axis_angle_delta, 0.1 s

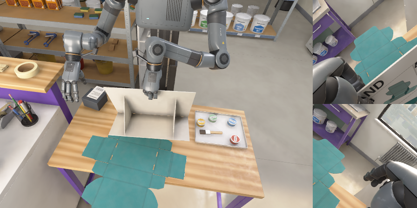R 483 -339 1152, 0 0 -100, 100 -1 0, 96, tips 17 -13 122, 29 106 123, 6 107 125, -18 107 121. L 446 -20 1147, -31 0 -95, -95 1 31, 0, tips 17 -37 124, 24 -51 125, 6 -51 124, -13 -50 121. Base. Camera 1067 70 1752, -68 -6 -73, -12 99 3

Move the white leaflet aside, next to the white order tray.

right position: -0.1 0.0 0.1; rotation: -0.15 -0.98 0.11 0.1; thumb: 0.0 0.0 0.0; index: 0.0 0.0 0.0; middle: 0.0 0.0 0.0; ring: 0.0 0.0 0.0
left position: -0.1 0.0 0.2; rotation: 0.04 -0.91 -0.41 0.1; thumb: 0.6 -3.4 -1.7; index: -0.2 2.0 -0.9; middle: 0.0 0.7 -0.4; ring: 0.0 0.4 -0.1
base: 3.3 0.0 0.1
